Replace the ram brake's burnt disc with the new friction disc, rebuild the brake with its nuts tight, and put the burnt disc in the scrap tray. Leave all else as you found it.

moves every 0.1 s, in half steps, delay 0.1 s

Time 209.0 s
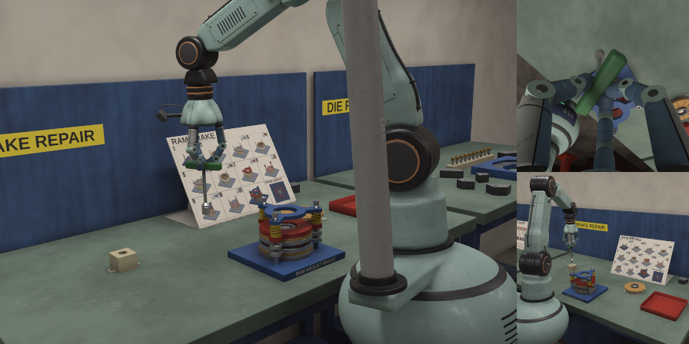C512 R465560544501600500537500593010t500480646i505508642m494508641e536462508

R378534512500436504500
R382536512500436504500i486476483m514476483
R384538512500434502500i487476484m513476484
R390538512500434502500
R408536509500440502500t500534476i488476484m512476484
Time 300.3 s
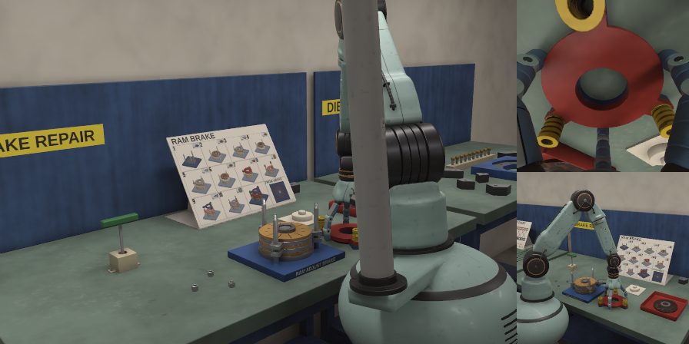C512 R562619589500600500416500555127t500428647i561535647m439536648e559477551

Rt500539500
R500490500
R500472500
R498440500500502500500
R496408496500508500500
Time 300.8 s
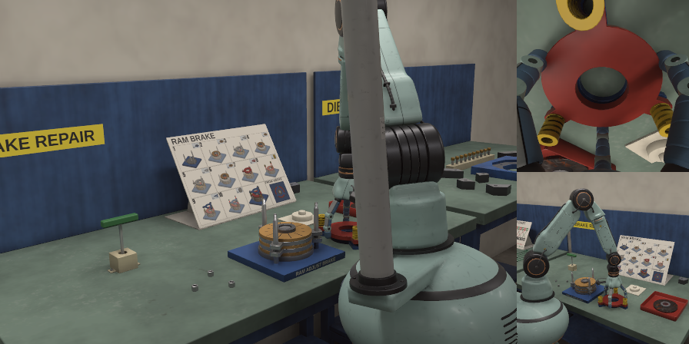C512 R562616589500600500416500555124t500429648i560535648m440534648e559476549

R490380491500510500500
R483372485500512500500
R471378477500514500500
R456388468500514500500
R442404457500514500500
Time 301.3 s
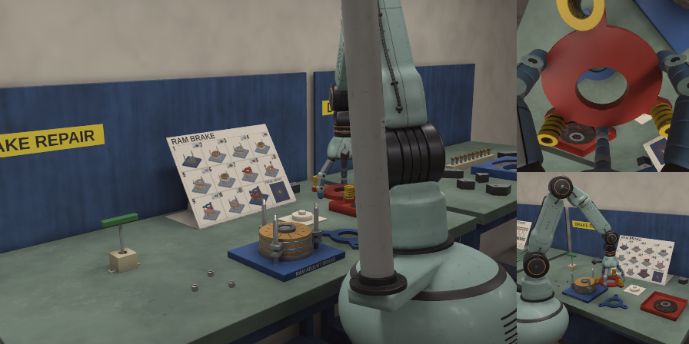C512 R556586585500600501423500564124t500429648i560535648m440534648e560461526

R429422446500516500500i451470493m551472493
R417448438498516500500
R411472434498516500500
R406492431498516500500
R408512431500516502500
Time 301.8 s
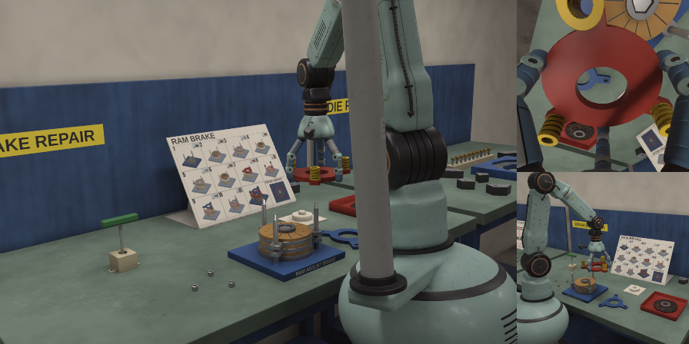C512 R534572570501600501434500575124t500429648i560534648m440535648e559455506

R419526438500516502500
R433532449498514502500
R454530466498512502500
R473526481498510502500
R488514491
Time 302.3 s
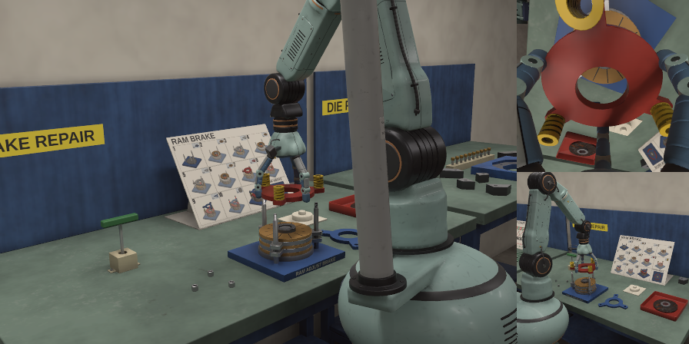C512 R516581556501600501444500583124t500429648i561534648m440535648e554456506

R496502496500502502500
hold
hold
Ri450470493m550471493
R500498500
R500508500498502500500
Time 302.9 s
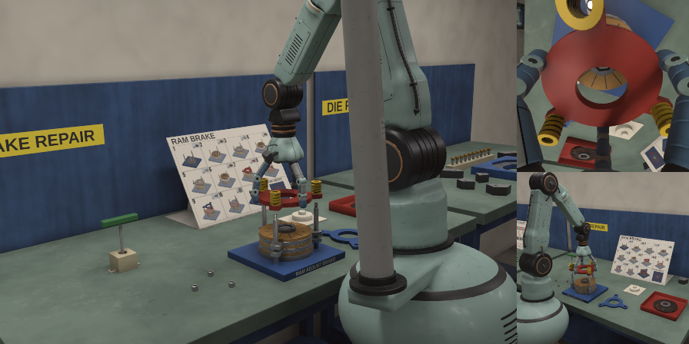C512 R515583556500600500446500584124t500429648i560534648m440535648e552457508

R500516500
R500522502
R502528500
R500534498
R500538498
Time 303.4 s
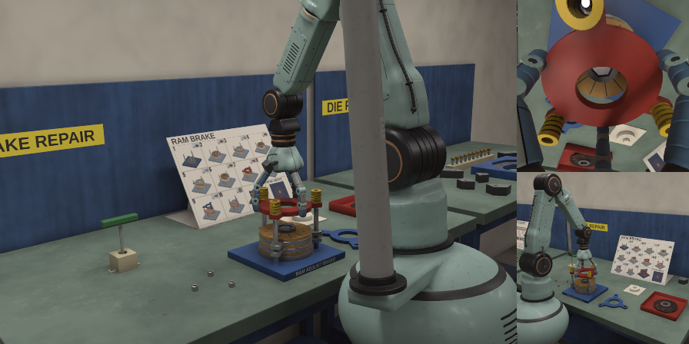C512 R515590556500600499446501584124t500429648i560534648m440535648e548459513

R500542500
R500534500
R500524500
R502512500m549470493
hold
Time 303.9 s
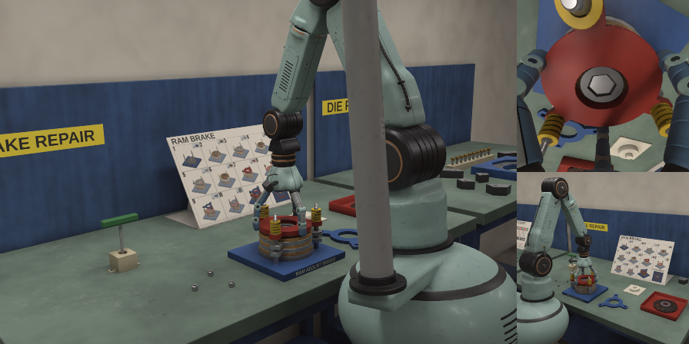C512 R515602556500600499447501584124t500428648i561534648m440534648e542463521

hold
R500500500498500500500t500529502i461477498m538477498
Rt500510502i487492502m513492502
Rt500499500i501501500m499501500
Rt500497500i503502500m497502500
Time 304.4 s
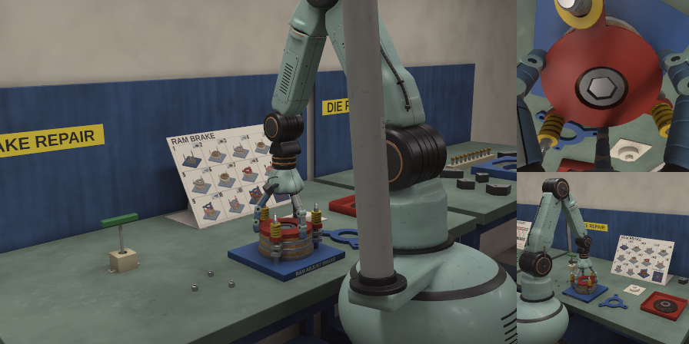C512 R515603556500600500446500584126t500427648i561534648m439535648e541464522

Rt500496500i504502501m496502501
Rt500493499i507504500m493504500
Rt500495499i504503499m495503499
Rt500498499
hold
Ri501501499m499501499
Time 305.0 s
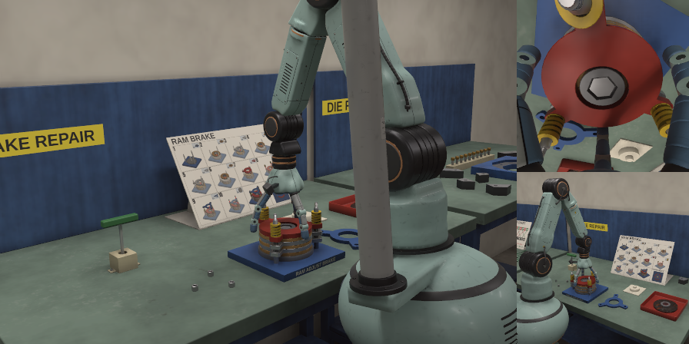C512 R515602556500600499446501584142t500420647i568539647m432539647e541464522

R500496500
R500482500
R500466500
R500452498
R500442500
R502432502
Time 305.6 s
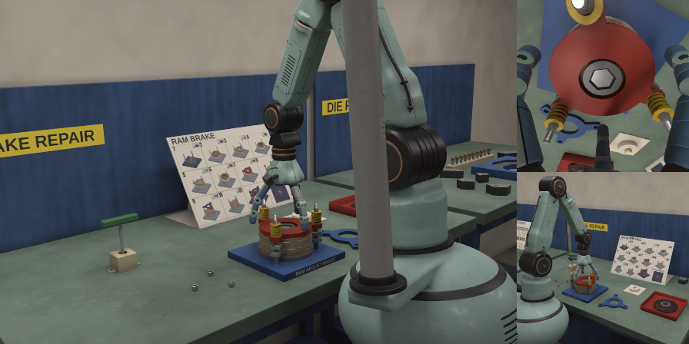C512 R515596556500600499447501585142t500420647i569540647m431540647e545461517

R508424508
R537430526500496500500
R567442549500494500500
R583458564500494498500
R590474570500494498500
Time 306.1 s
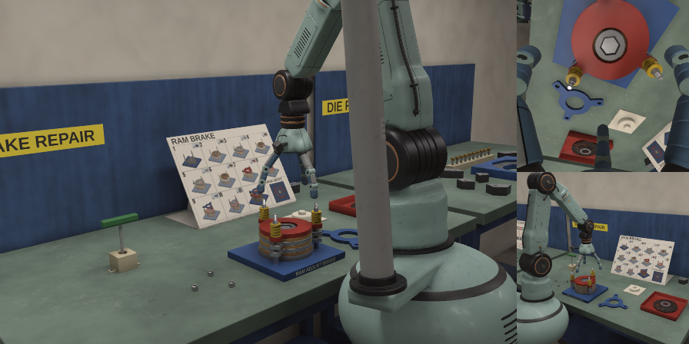C512 R523577561499600499444500583142t500420647i569540647m431540647e556456506

R592494569500494498500
R592514567500494498500
R585538566502494498500
R579560560502494498500
R565582549502494498500
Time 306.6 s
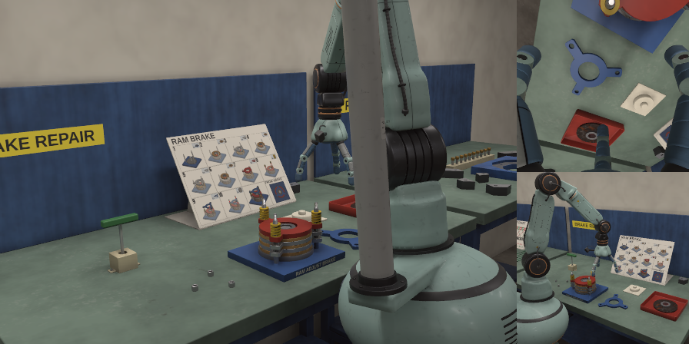C512 R548577579499600499440500580142t500420647i569540647m431540647e559457515

R550600538502496498500
R533608526502496498500
R521606517502496500500
R512592509502496500500
R506574504
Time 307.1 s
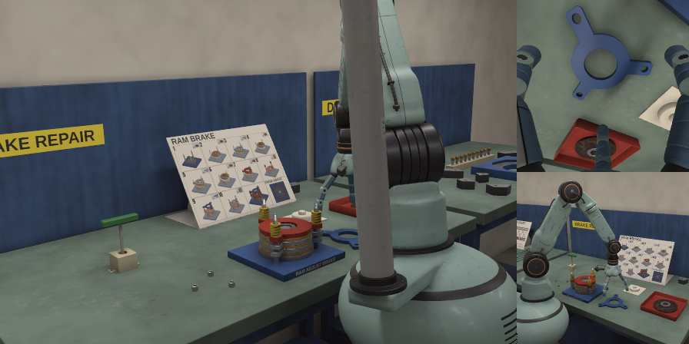C512 R561603588499600499436500577142t500420647i569540647m431540647e560468539

R502552500
R500532498502498500500
R500516500
hold
R500500500
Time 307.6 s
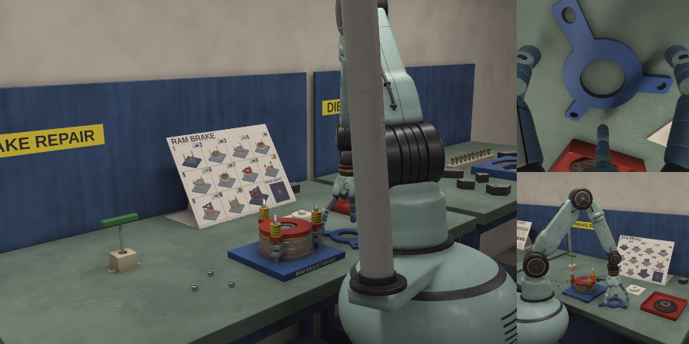C512 R562616589500600500435500576142t500420647i569540647m431540647e559475549

hold
R500502500
R500512500
R500522500
R500524500
R500520500
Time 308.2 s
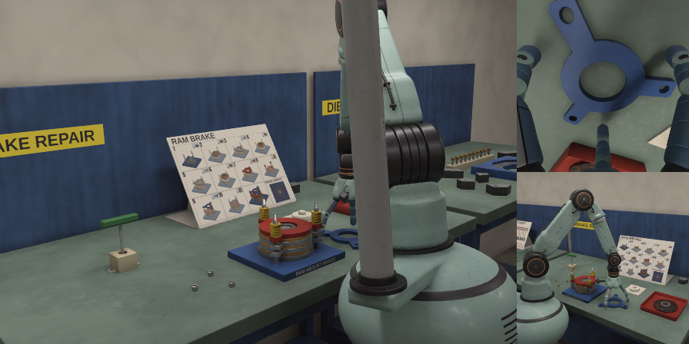C512 R562618589500600500435500576142t500420647i569540647m431540647e559477551

R500512500
hold
hold
Rt500513500i489494500m510494500
R500504500
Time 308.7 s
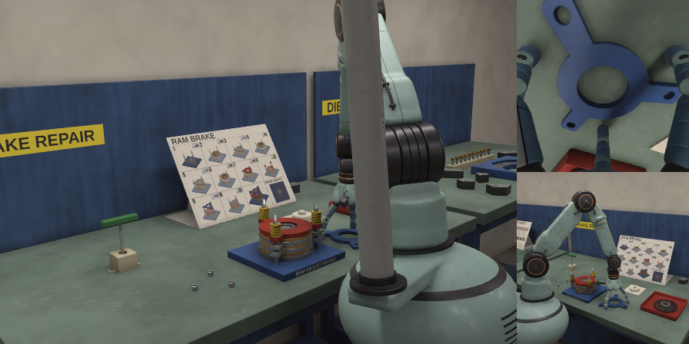C512 R562621589500600500435500576142t500420647i569540646m431540647e559478552

Rt500512500i490494500m511494500
Rt500509500i489494500m512493500
Rt500508501i488493501m512493501
Rt500507501i488493501m513493501
Rt500507501i489494501m512493501
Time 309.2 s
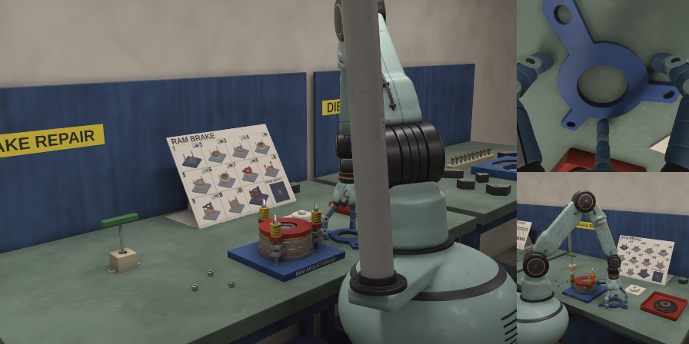C512 R562620589500600500435500576115t500433646i556532646m443533646e559478552

Rt500508500i495497500
Rt500509500i495497500m506497501
Rt500509500i495497500m506497501
Rt500508501i494497501
Rt500497501i499499501
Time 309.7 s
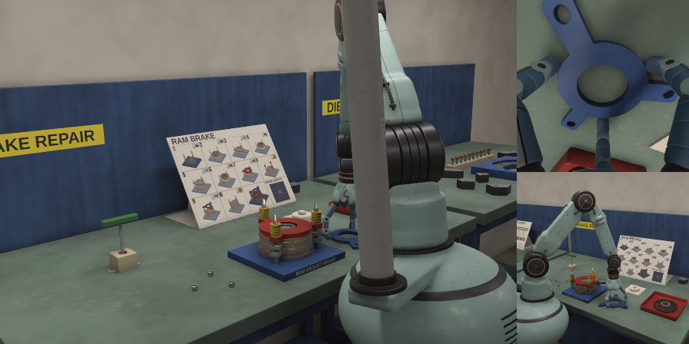C512 R562620589500600501435499576103t500441646i551529646m448530646e559478552

Rt500496500
hold
Ri499500500m505497500
Rt500506500i493497500m507496500
R500504498t500515500i483491500m517490500
R500492498t500523499i473485497m527485497
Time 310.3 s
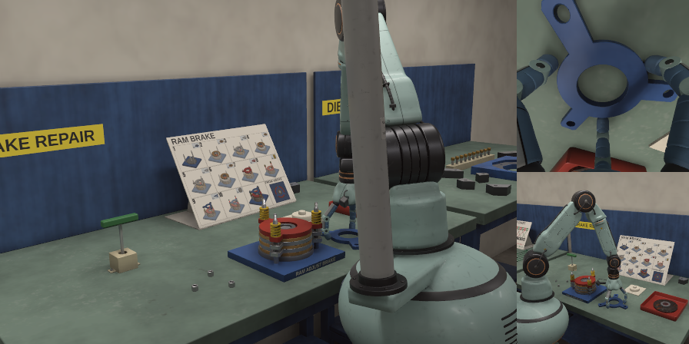C512 R562620589499600501435499576103t500438647i551529646m449529646e559478552

R500480498t500522498i471484496m529484496
R500470500
R500468500
R500474500
hold
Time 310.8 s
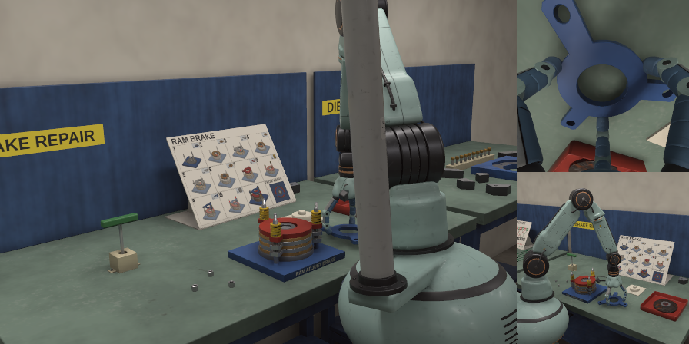C512 R561616589500600500435500576097t500443647i549528647m452528646e559475549

hold
hold
R500478500
R500456500
R500442498
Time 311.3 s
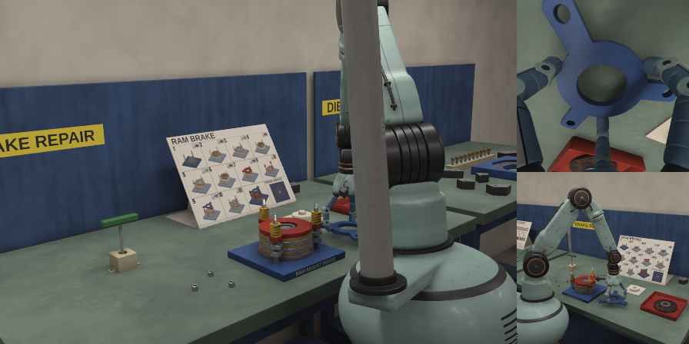C512 R561613589500600500435500576097t500443647i549528647m452528646e560474547

R500442498
R500450500
R500464502
R502480500
hold
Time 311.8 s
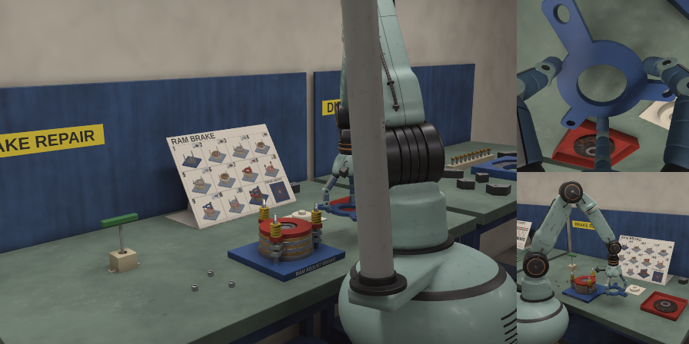C512 R561600589500600500435500576097t500443647i549528647m452528646e560467537

R500496500
hold
R500494500
R500486498500502500500
R500474498
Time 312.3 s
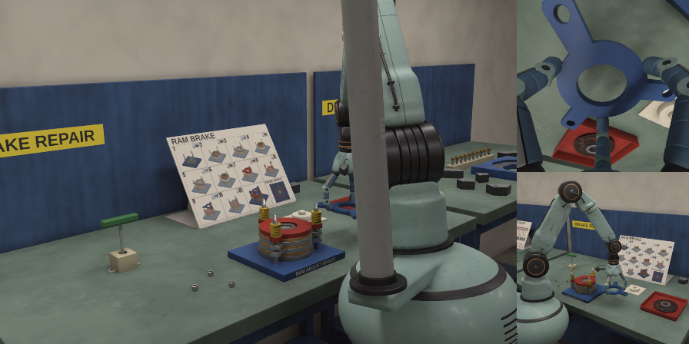C512 R561599589500600500435500576097t500443647i549528647m452528646e560467536

R496454494500506500500
R488434491500510500500
R473424479500512500500
R456424466500514500500
R442436455498516500500
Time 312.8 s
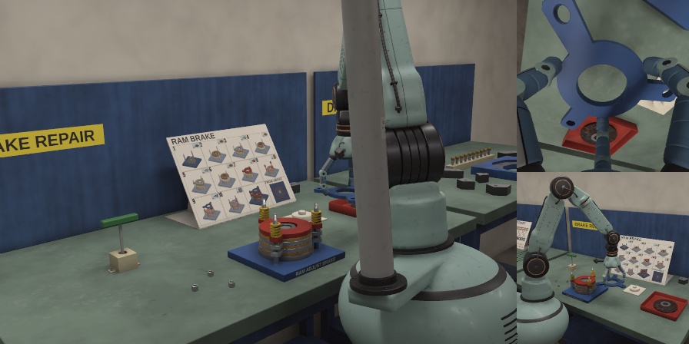C512 R558586587500600500440499580097t500443647i549528647m451528646e560461525

R431452449498516500500
R427468448500516500500
R425478444500516500500
R423488442498516500500
R423498442498516502500
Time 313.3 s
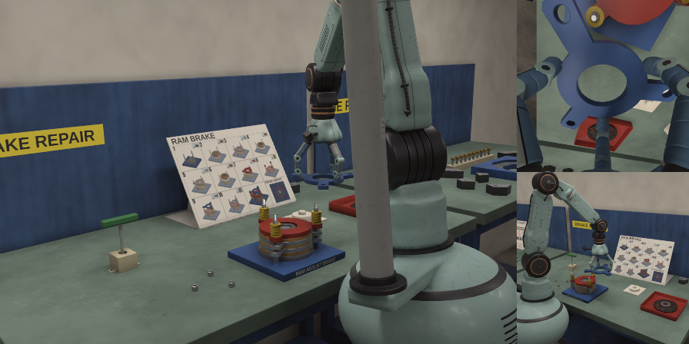C512 R540575574501600501453500588097t500443647i549528647m452528646e558456508

R421508444498516502500
R425514446500516502500
R438520453500514502500
R454522466498512502500
R471522477498510502500
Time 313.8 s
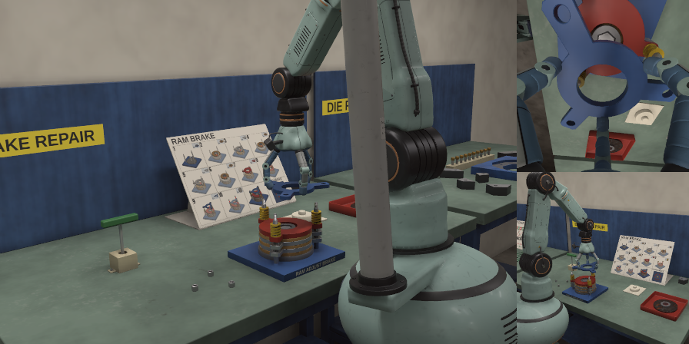C512 R520578559500600501467499594097t500443647i549528647m452528646e555456505

R483518489498508502500
R494508494i472486495m528486495
hold
hold
hold
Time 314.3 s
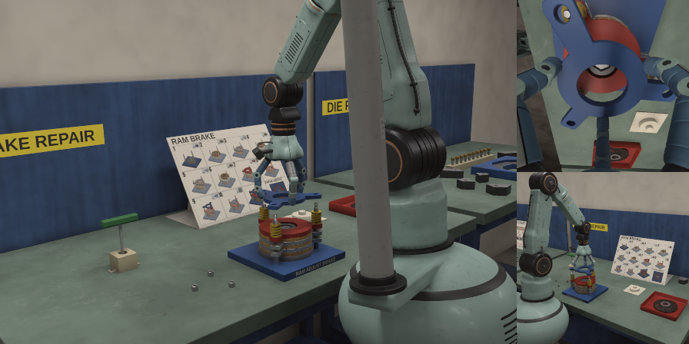C512 R515582556500600500472500596097t500443647i549528647m452528646e553457508

R502508500
R502520500
R502526500
R500526500
R502524498
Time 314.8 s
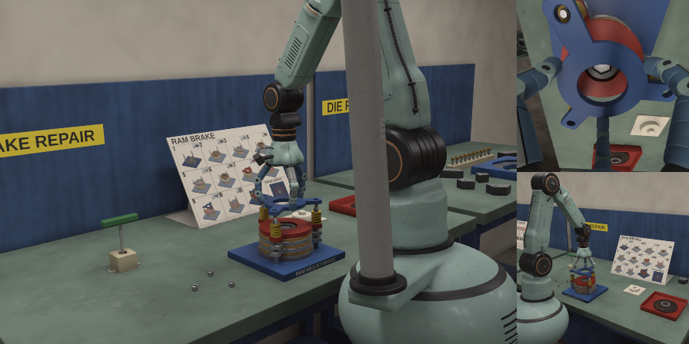C512 R515586556499600499472500596097t500443647i549528647m452528646e550458510

R502520498
R500510500
hold
R500498500
hold
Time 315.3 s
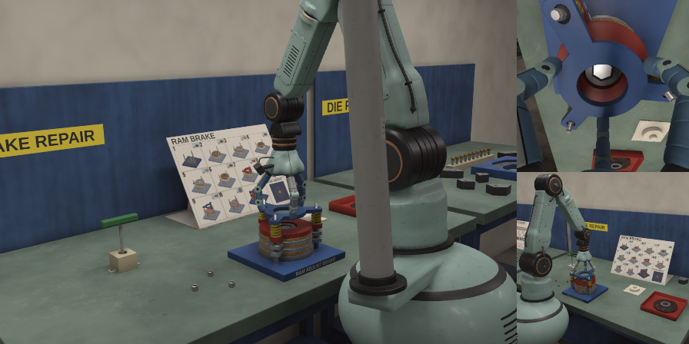C512 R515591556499600500472500596097t500443647i549528647m452528646e548459513

R500502500t500516499i478489498m521489498
R500502500500500500500t500505500i493496500m507496500
Rt500499500i501501500m499501500
Rt500497500i503502500m497502500
Rt500495500i504502500m496502500
Rt500494500i506503500m494503500
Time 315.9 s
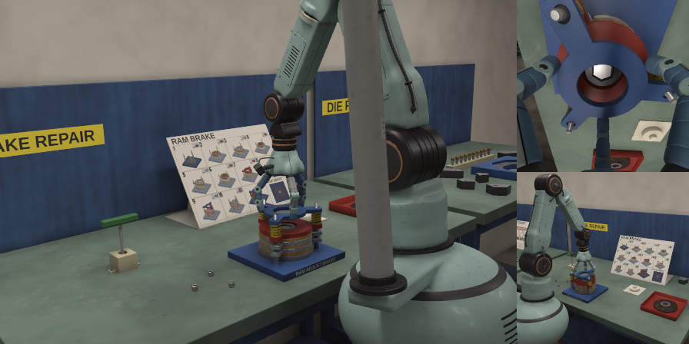C512 R516591556500600500472500596103t500440647i552529647m449530646e548459513

Rt500496500i504502500
Rt500499500i502501500m498501500
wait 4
R500496500
R500482500
R500466500
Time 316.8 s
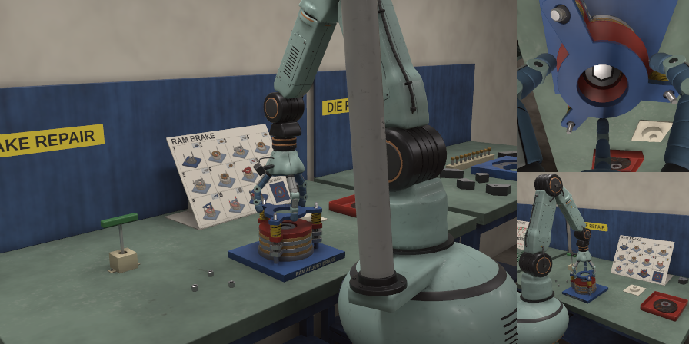C512 R516591556500600500472500596112t500436647i556532647m445532646e548459513

R500464500
R500472500
R500484500
hold
hold
